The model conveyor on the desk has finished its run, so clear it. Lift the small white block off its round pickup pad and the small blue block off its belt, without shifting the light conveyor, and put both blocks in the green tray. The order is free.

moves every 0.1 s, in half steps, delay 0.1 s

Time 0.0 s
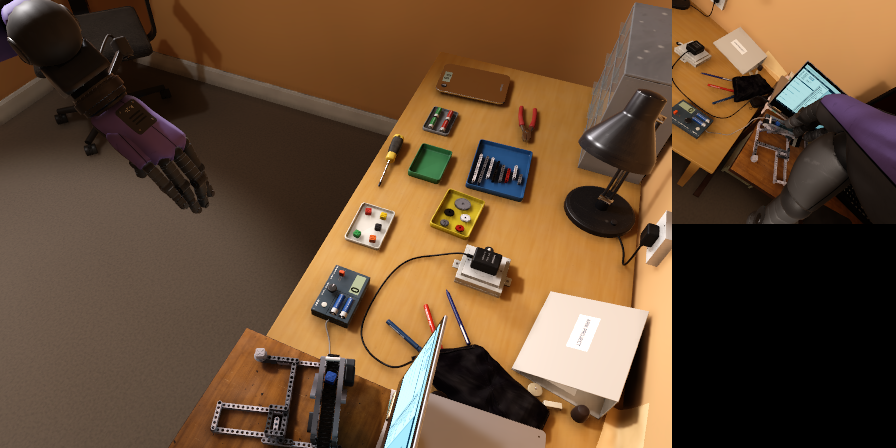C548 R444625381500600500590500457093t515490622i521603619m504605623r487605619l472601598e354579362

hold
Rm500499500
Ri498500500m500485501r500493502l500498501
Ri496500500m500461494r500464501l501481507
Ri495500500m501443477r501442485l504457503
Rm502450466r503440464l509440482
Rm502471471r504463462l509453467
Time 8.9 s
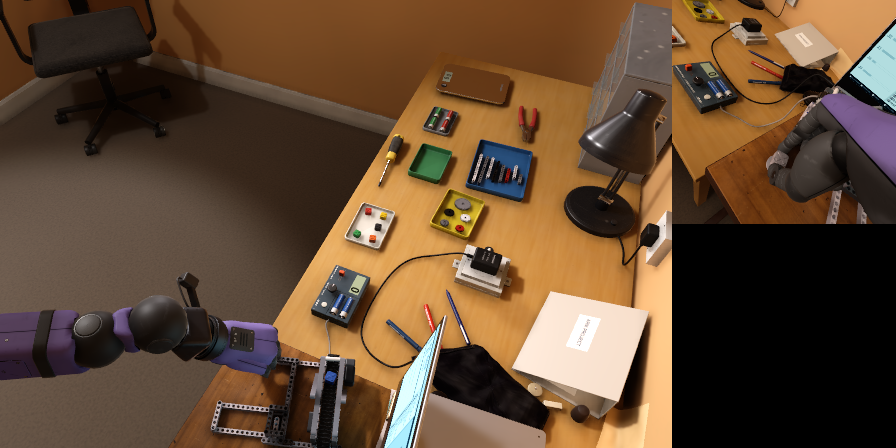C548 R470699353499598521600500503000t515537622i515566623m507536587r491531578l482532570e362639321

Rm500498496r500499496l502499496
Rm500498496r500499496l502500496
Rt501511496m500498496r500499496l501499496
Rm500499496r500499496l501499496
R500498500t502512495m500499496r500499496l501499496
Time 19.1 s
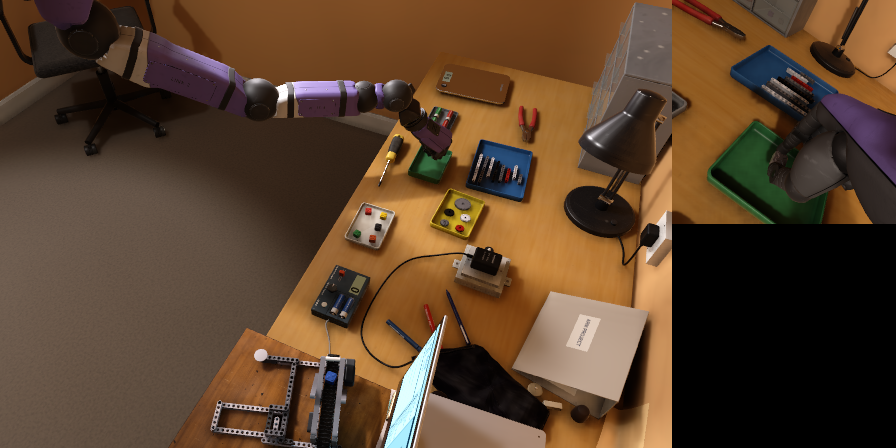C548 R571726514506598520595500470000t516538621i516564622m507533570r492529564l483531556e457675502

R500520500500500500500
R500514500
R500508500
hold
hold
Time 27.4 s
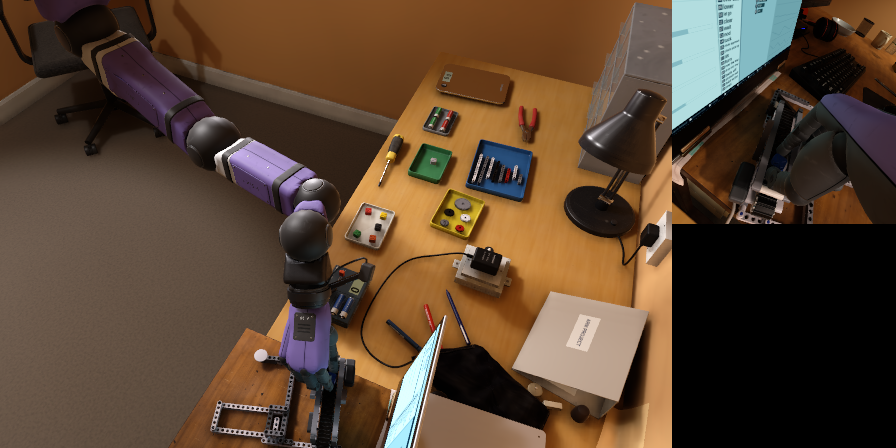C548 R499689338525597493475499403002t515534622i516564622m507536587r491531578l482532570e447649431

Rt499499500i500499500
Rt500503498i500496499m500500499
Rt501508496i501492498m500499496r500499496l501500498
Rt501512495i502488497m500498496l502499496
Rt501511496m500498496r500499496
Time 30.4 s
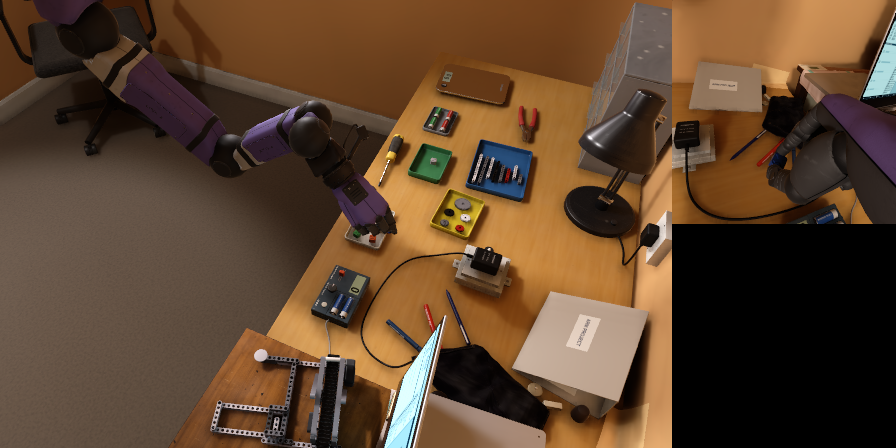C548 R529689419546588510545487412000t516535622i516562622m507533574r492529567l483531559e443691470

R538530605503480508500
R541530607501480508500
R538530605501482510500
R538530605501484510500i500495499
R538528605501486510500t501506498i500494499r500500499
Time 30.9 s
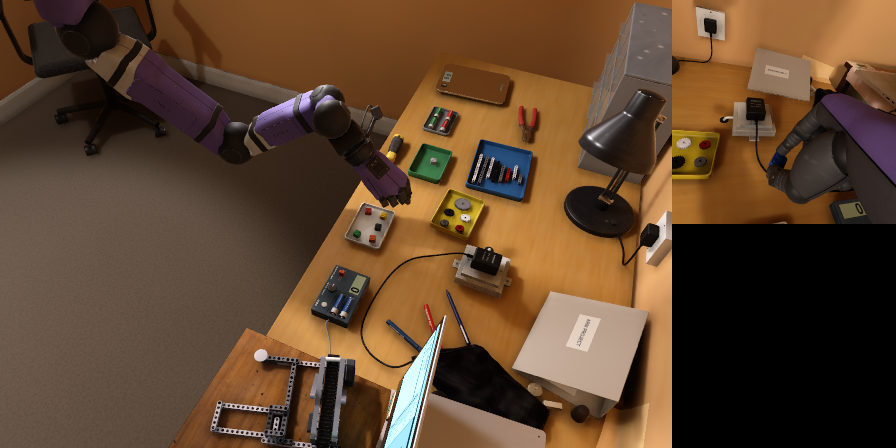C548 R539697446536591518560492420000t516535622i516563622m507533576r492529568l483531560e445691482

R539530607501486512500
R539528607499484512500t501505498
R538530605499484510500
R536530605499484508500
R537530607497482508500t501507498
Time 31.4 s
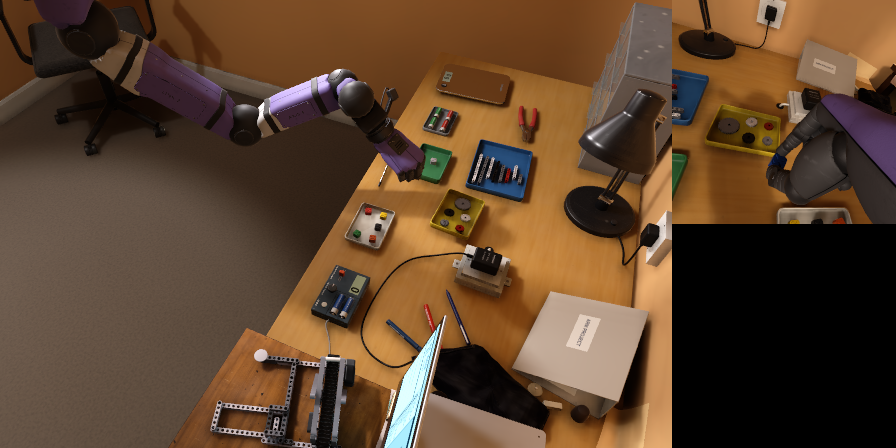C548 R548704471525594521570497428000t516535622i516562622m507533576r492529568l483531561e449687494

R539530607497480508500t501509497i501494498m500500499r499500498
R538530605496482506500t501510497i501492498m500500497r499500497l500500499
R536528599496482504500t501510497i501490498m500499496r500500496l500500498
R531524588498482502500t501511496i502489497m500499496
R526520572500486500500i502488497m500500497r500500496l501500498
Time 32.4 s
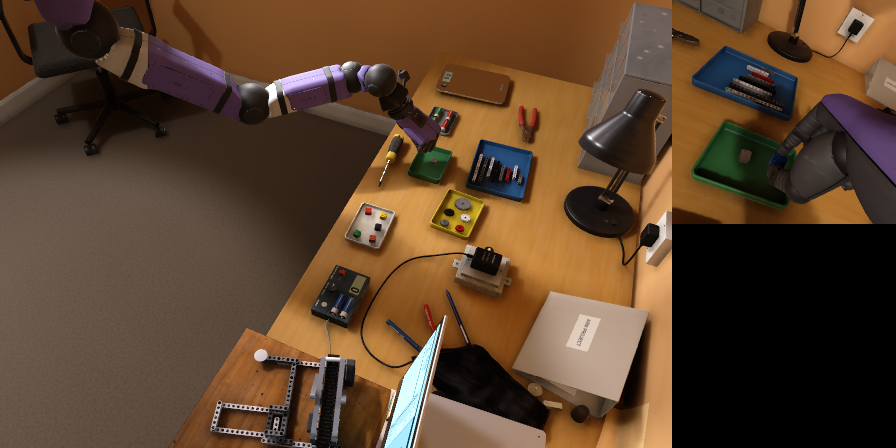C548 R562715509514597522585500447000t516536622i516562622m507533570r492529564l483530557e452681507

R504506498m500500504r499501502l501501504
R511520493t500506498m500500505r499500502l501501504
R517530489t501506498r500500501l501500503
R519536488502500500500
R517538491t501507498i501495499
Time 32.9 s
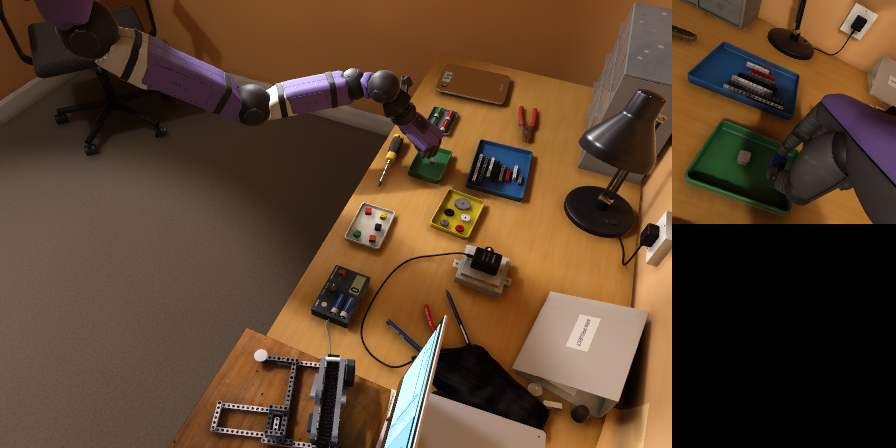C548 R564719507513597522585500447000t516535622i516562622m507533575r492529568l483531560e452681505

R513540493
R508538495t501508498i501494499
R502534498t501505499i501495499
R500528498
R500520500i500495499r499500500
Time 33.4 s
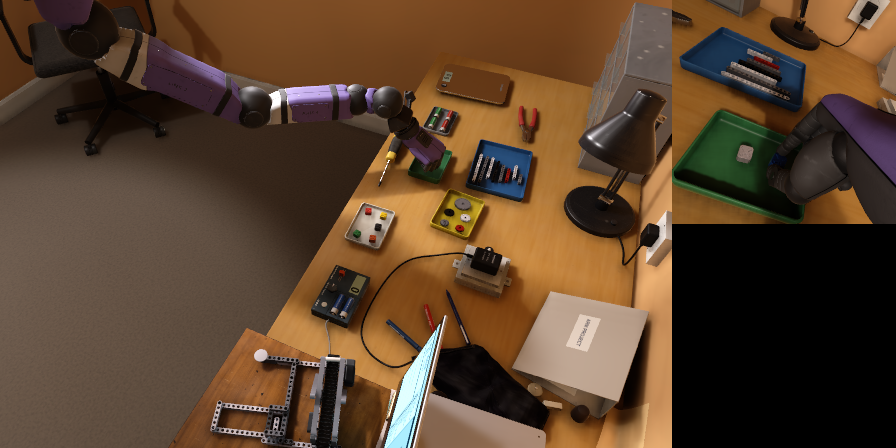C548 R567728506513597522585501447000t516535622i516562622m507533575r492529568l483531560e453681503

R500510500m500501501l501501502
R500504500
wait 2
R500500500
Rt500503499i500498500r500500499l500500501
Rt500501500i500501500r500500499l500500499
Rt500498500r500500499l501500500
Rt500497500i500502500r499500500l501500500
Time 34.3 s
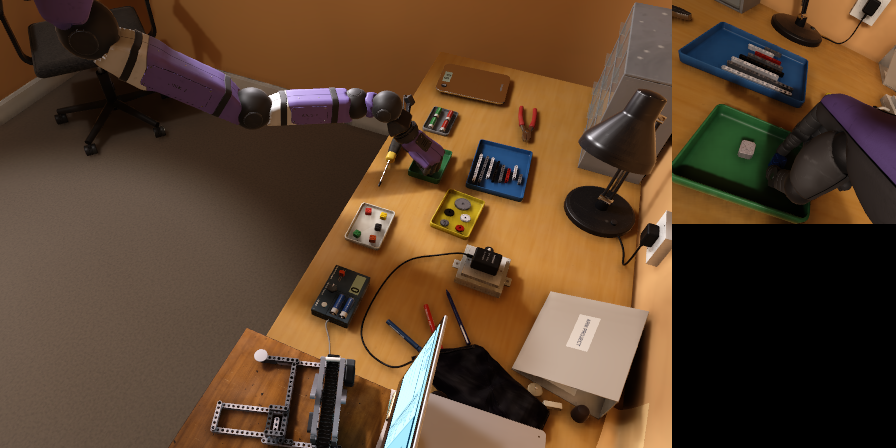C548 R567731506514596522585500447000t516534622i516563622m507534576r492530569l482531561e453681502

Rt500496500i499503501r500500501
Rt500492500i499508501m500500503r500500502l500500502
Rt500492500m500501506r500500504
Rm500501503r500500505l500500502
Rt499497500i500501500m500501503l500500502
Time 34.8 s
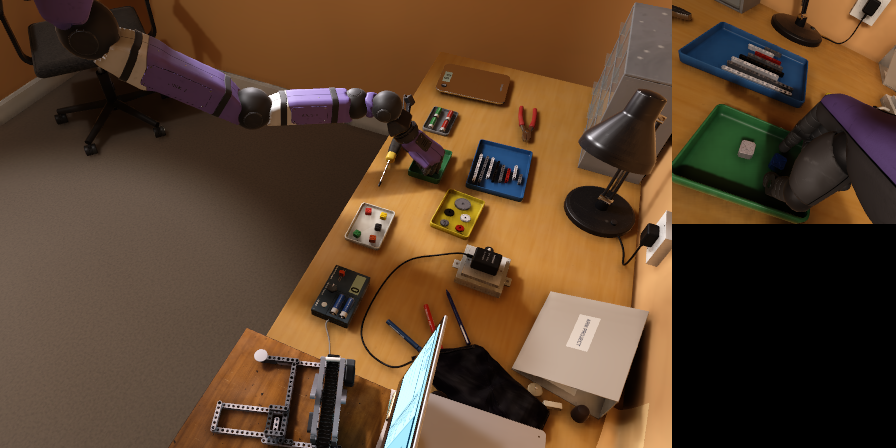C548 R567731506514597522585500447012t516526622i515570623m507534581r492530572l482531563e453681502

Rm499501503r500502504l500502507
hold
Rm500501503r500501502l500501505
R500490500m500501503
R500472500
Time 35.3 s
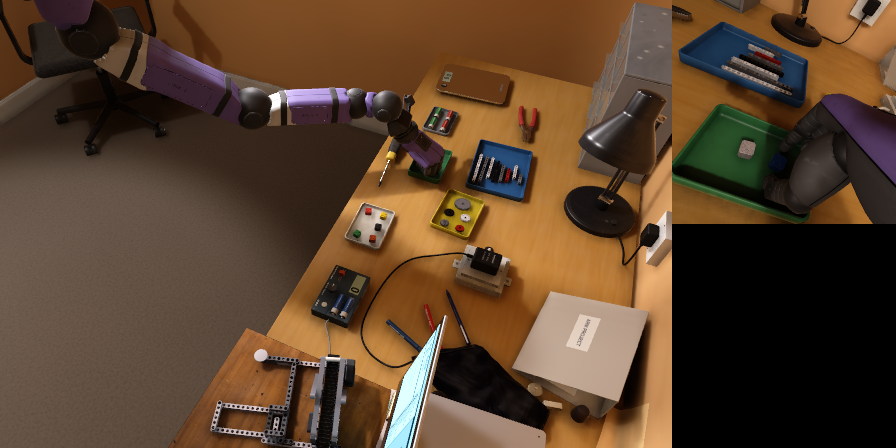C548 R567731506514597522585500447014t515524622i515571623m506536585r492531578l482532569e453681502

R496450500l500500501
R490430499500500498500
R480424498
R472430496498502500500
R466440499
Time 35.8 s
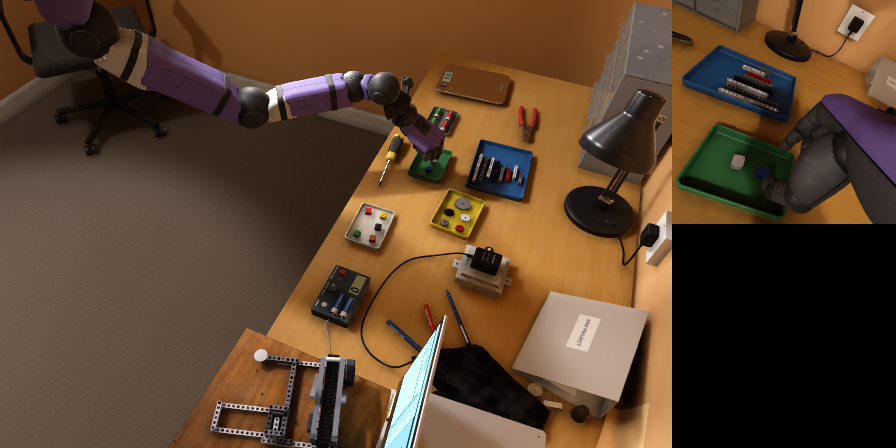C548 R564715505515596522584499446015t515524622i515571623m506536586r492531578l482532570e452682504

R462446499498500502500
R464456497
R470466496500498502500
R478478500
hold
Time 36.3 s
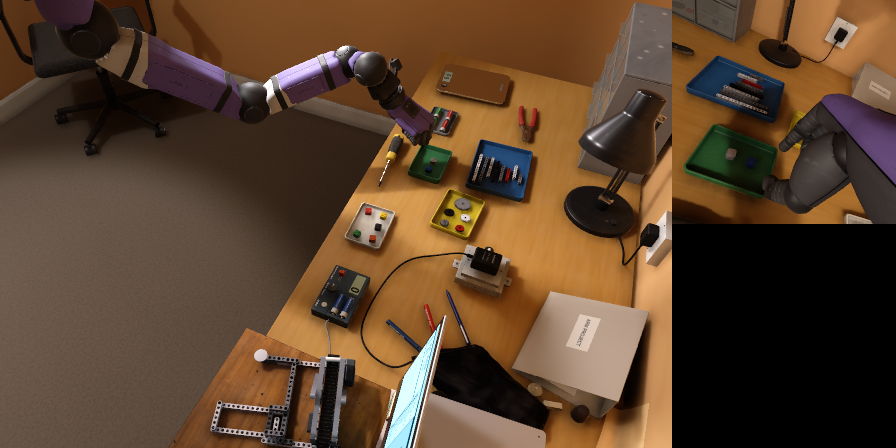C548 R555704505515596522585499447015t515524622i515571623m506536586r492531578l482532570e452681507

hold
hold
R500500498
hold
hold
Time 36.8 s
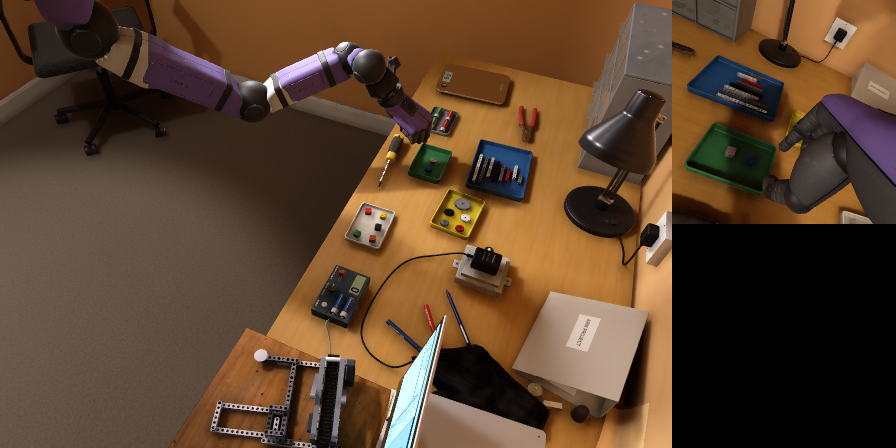C548 R554703505514597522585500447015t515524622i515571623m506536586r492531578l482532570e452681508

R500500500
hold
hold
hold
hold
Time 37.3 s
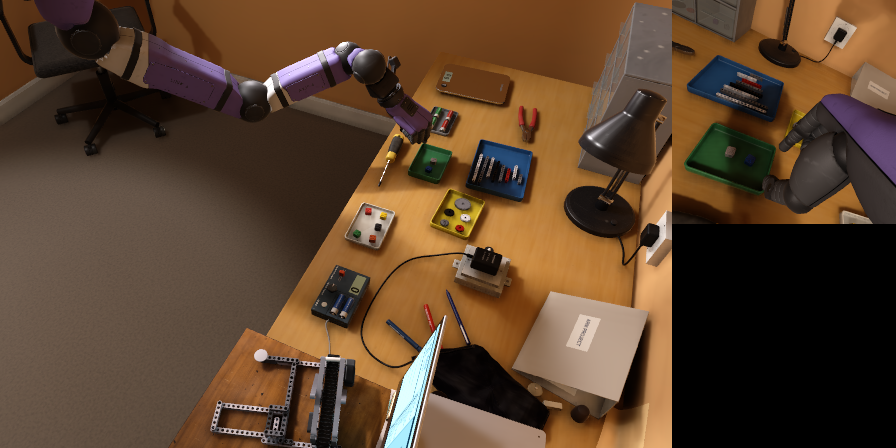C548 R554703505514597522585500447015t515524622i515571623m506536586r492531578l482532570e452680508

done
